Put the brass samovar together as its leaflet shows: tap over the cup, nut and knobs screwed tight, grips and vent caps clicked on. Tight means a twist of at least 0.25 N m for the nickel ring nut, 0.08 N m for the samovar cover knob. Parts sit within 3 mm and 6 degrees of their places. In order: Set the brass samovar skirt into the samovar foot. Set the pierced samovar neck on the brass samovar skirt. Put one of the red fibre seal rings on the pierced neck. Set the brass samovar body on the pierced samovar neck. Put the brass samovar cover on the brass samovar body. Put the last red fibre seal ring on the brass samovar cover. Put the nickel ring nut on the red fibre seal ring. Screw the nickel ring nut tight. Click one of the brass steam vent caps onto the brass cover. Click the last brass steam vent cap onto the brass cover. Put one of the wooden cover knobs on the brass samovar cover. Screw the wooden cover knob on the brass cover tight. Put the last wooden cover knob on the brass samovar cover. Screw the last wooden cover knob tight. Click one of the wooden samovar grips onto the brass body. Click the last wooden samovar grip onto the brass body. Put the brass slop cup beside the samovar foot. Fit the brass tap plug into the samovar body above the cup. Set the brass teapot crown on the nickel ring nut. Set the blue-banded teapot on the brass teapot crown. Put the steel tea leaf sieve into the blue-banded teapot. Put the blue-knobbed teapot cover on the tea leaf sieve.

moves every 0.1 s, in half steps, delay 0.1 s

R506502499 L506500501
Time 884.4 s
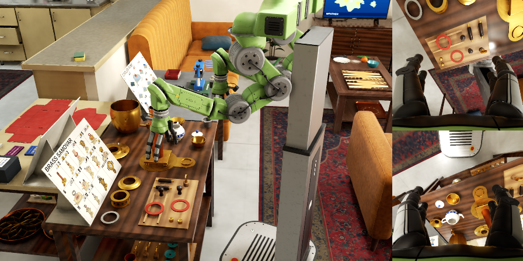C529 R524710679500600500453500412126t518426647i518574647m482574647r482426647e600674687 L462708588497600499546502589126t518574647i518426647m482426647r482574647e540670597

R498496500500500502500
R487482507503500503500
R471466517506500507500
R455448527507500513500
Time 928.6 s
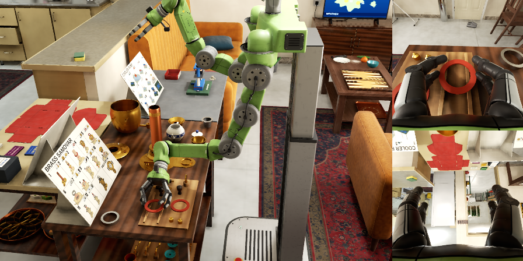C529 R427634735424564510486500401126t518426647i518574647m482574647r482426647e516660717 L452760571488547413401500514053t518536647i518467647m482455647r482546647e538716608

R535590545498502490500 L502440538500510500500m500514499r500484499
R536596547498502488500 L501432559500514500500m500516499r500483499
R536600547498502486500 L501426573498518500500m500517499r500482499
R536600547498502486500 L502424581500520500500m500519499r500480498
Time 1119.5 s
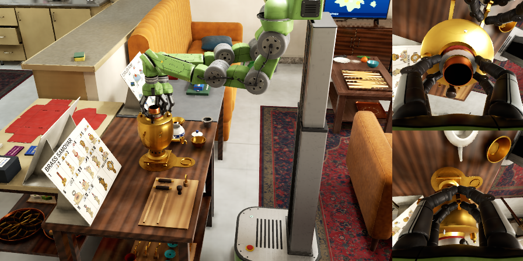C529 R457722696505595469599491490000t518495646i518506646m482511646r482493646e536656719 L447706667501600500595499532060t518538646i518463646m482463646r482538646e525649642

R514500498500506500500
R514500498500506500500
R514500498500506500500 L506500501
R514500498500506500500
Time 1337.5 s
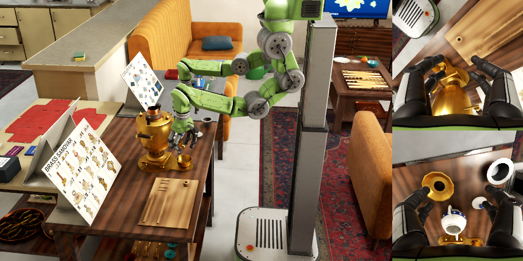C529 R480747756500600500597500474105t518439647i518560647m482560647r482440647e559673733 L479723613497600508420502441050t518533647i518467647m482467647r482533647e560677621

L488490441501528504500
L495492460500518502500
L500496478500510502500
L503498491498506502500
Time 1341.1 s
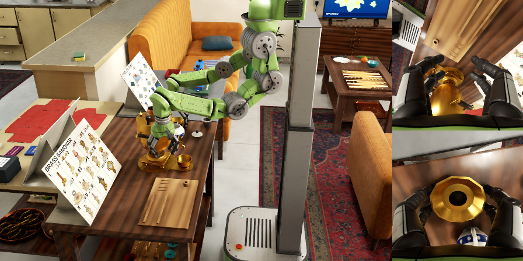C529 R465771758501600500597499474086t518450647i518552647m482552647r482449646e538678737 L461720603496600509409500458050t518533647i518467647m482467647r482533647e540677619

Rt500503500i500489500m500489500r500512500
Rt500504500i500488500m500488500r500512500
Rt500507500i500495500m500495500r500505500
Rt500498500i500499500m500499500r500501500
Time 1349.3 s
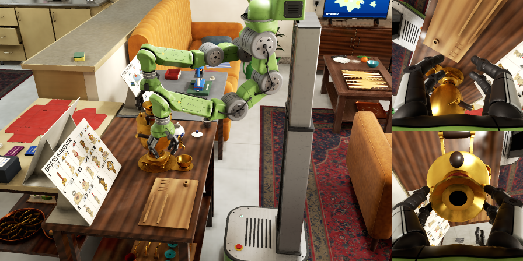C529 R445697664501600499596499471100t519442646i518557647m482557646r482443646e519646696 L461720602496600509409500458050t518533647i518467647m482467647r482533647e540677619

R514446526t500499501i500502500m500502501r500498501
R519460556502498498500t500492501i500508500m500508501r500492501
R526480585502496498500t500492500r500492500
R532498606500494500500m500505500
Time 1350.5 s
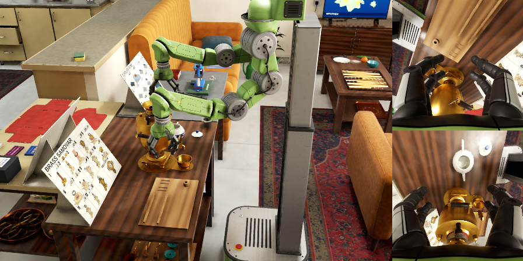C529 R457710712501600500598499481114t519435647i518565647m482565647r482435647e539661721 L461720602496600509409500458050t518533647i518467647m482467647r482533647e540677619

R533608537500496502500
R531610525500496502500
R529606517500496502500
R524592510
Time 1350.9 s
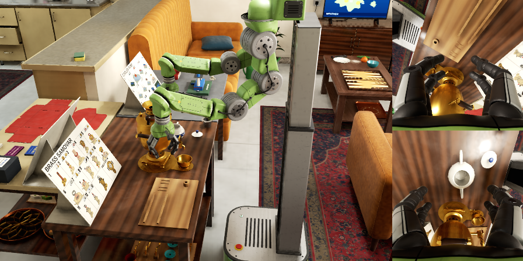C529 R463733720501600500599499485114t519435647i518565647m482565647r482435647e545671723 L461720603496600509409500458050t518533647i518467647m482467647r482533647e540677619

R521574507500498502500
R515548504
R512530502
R508514501
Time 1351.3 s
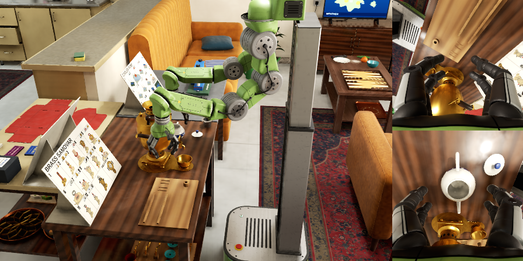C529 R465747721501600500599499486114t519435647i518565647m482565647r482435647e547676723 L461720603496600509409500458050t518533647i518467647m482467647r482533647e540677619

hold
hold
R506518501
R508536501
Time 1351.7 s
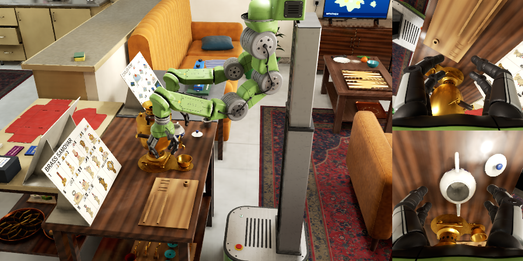C529 R466749721500600500599500486114t519435647i518565647m482565647r482435647e547676723 L461720603496600509409500458050t518533647i518467647m482467647r482533647e540677619

R508546501
R506548501
R506546501
R506538501t500504500i500498500m500498500r500503500
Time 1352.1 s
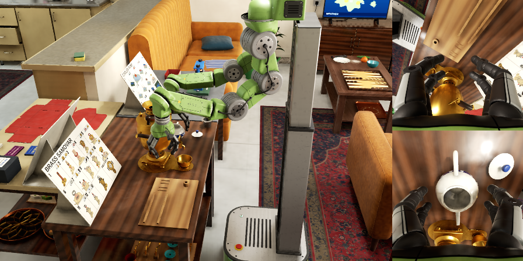C529 R466759721501600500599499486114t519435647i518565647m482565647r482435647e546679723 L461720603496600509409500458050t518533647i518467647m482467647r482533647e540677619

R506532501t500510500i500492500m500492500r500509500
R506524501t500512500i500489500m500489500r500512500
R506512501t500509500i500489500m500489500r500512500
Rt500505500i500489500m500489500r500512500
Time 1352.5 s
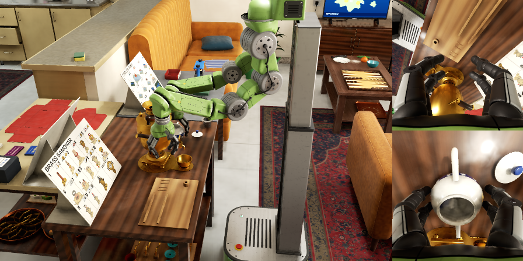C529 R466765721501600500599499486094t519446647i518556647m482556647r482445647e545680723 L461720603496600509409500458050t518533647i518467647m482467647r482533647e540677619

Rt500504500i500490500m500490500r500499500
Rt500495500i500498500m500497500r500504500
Rt500501501i500491500m500490500r500514500
Rt500509501i500484500m500483500r500524500
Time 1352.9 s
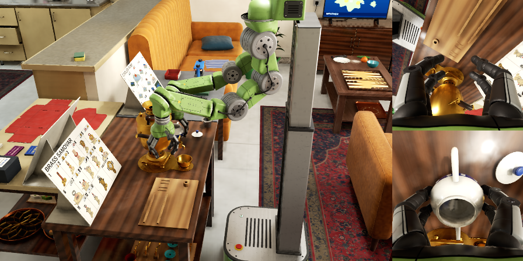C529 R466765721500600500599500486089t519446647i518551647m482552647r482446646e545680723 L461720603496600509409500458050t518533647i518467647m482467647r482533647e540677619

Rt500511501i500479499m500478499r500525499
Ri500479499r500525499
hold
hold
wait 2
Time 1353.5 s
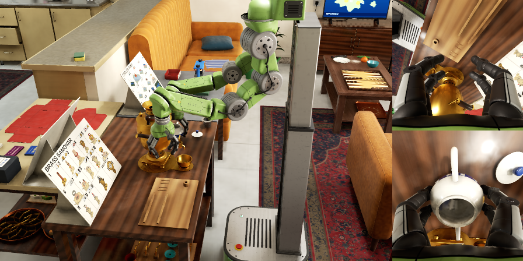C529 R466765722500600500599500486085t519448648i518549647m482550647r482447646e545680723 L461720603496600509409500458050t518533647i518467647m482467647r482533647e540677619

R504500499
hold
R506500499
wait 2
R506484501
R506466501
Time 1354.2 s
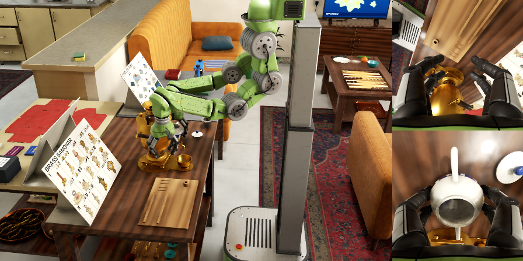C529 R466765721500600500599500486085t519448648i518549647m482550647r482447646e546680723 L461720603496600509409500458050t518533647i518467647m482467647r482533647e540677619

R502450502
R502440502
R499424504500502500500
R495410507
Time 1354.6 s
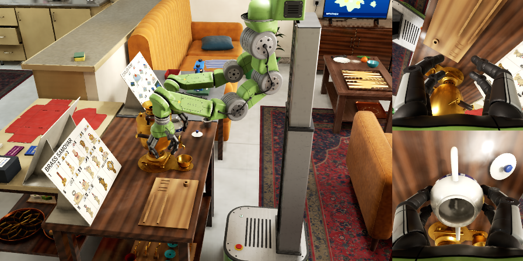C529 R466753722500600500599500486085t519448648i518549647m482550647r482447646e547677723 L461720603496600509409500458050t518533647i518467647m482467647r482533647e540677619

R491396510500502500500e448452505 Le465498496
R490388512502504498500
R489386510502504498500
R491386506
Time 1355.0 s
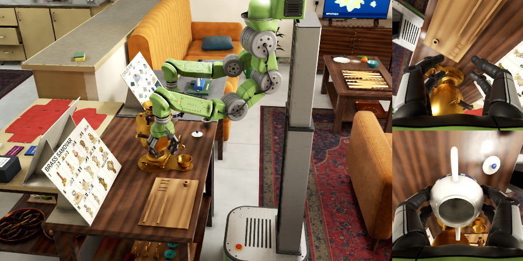C529 R463730724500600500599500483085t519448648i518549647m482550647r482447646e545668724 L461720603496600509409500458050t518533647i518467647m482467647r482533647e540678619

R487386496500504498500
R486386486500506498500
R484388474
R482394465500504500500
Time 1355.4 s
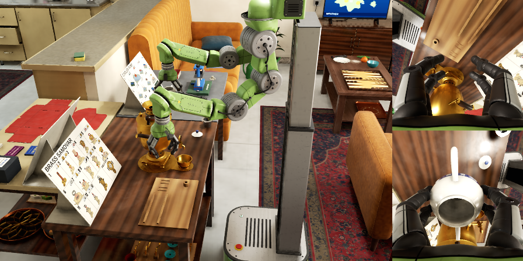C529 R459705722500600500598500480085t519448648i518549647m482550647r482447646e539656723 L461720603496600509409500458050t518533647i518467647m482467647r482533647e540678619

R480400451500506500500
R480408441500508498500
R481426434500506498500
R487448433500504500500
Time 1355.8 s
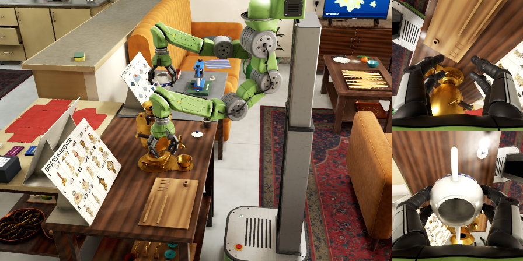C529 R453684710500600500597500476085t519448648i518549647m482550647r482447646e531642718 L461720603496600509409500458050t518533647i518467647m482467647r482533647e540678619

R491466435
R495480436500502500500
R498492438
R499498435498502502500e446492468
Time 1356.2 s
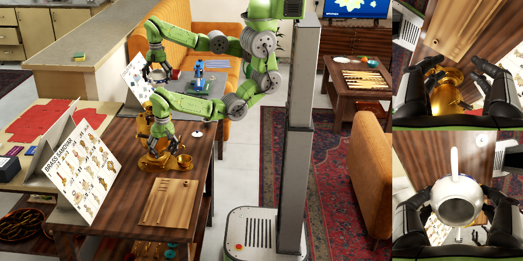C529 R449678695501600501596499473085t519448648i518549647m482550647r482447646e526637711 L461720602496600509409500458050t518533647i518467647m482467647r482533647e540678619

R499504435498502502500e448496468
R499506435e448498466
R501508435 Le467490495
R502508437500502502500
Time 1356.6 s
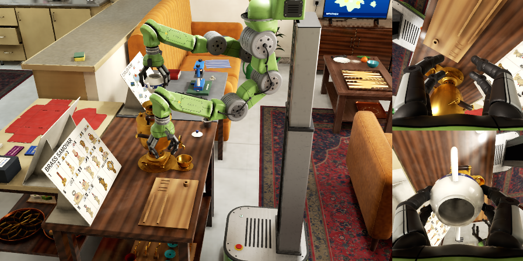C529 R448678680501600500596499473085t519448648i518549647m482550647r482447646e523637703 L461720602496600509409500458050t518533647i518467647m482467647r482533647e540677619

R502508439
R503508445
R504504461498500500500
R507502479
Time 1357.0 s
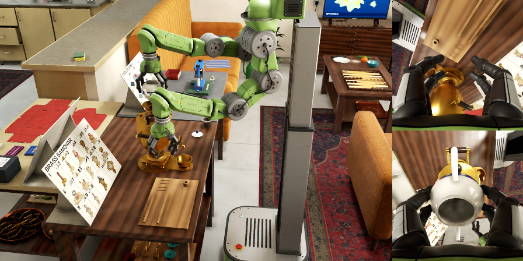C529 R446680667501600501596499472085t519448648i518549647m482550647r482447646e519637696 L461720602496600509409500458050t518533647i518467647m482467647r482533647e541677619

R509500492
hold
R509500507
hold
